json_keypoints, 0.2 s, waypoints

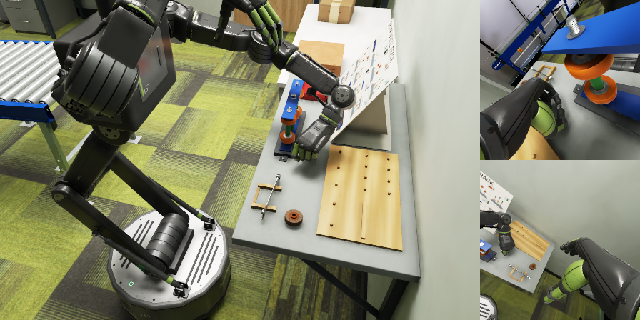R 405 -136 1281, 0 0 -100, 100 0 0, 96, tips 15 -12 123, 21 106 124, 4 106 125, -13 107 122, -28 104 102. L 521 66 819, -10 -2 -99, 56 83 -7, 2, tips 18 -34 106, 19 -58 108, 7 -45 63, -10 -43 56, -22 -42 50. Base. Camera 595 -816 1599, -22 71 -67, 96 27 -3
{"right": {"points": [405.6, -135.9, 1401.4, 347.3, -135.6, 1281.5, 463.3, -135.8, 1281.2], "thumb": [15.0, -12.0, 123.1], "index": [21.1, 105.6, 124.2], "middle": [4.0, 106.2, 125.3], "ring": [-12.5, 106.7, 121.6], "little": [-28.1, 104.4, 102.2]}, "left": {"points": [532.5, 69.0, 938.3, 526.8, 75.7, 818.1, 514.3, 57.2, 819.7], "thumb": [17.9, -34.0, 106.0], "index": [18.7, -57.8, 107.9], "middle": [6.5, -45.1, 62.9], "ring": [-10.1, -43.4, 55.8], "little": [-21.9, -41.9, 50.4]}, "base": [0.0, 0.0, 0.000]}

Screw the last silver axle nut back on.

{"right": {"points": [405.6, -135.8, 1401.3, 347.3, -135.7, 1281.4, 463.3, -135.8, 1281.2]}, "left": {"points": [531.9, 68.5, 966.0, 525.4, 74.2, 845.9, 514.3, 57.7, 847.4], "thumb": [17.8, -39.1, 103.4], "index": [19.3, -52.7, 104.9], "middle": [6.6, -44.3, 62.6], "ring": [-10.3, -43.6, 55.6], "little": [-21.5, -41.9, 50.4]}}
